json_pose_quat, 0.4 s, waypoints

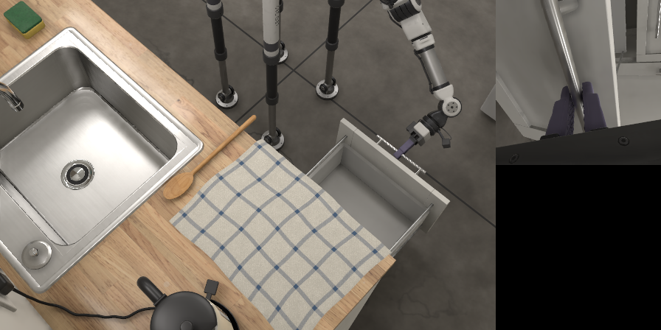R 606 -67 403, -13 -90 -41, 0 -42 91, 12. Camera 913 -970 2177, -33 27 -90, 71 70 -4
{"arm": {"position": [0.606, -0.067, 0.403], "rotation": [0.539, 0.840, -0.033, -0.053], "gripper": 0.012}}

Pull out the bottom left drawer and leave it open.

{"arm": {"gripper": 0.000}}
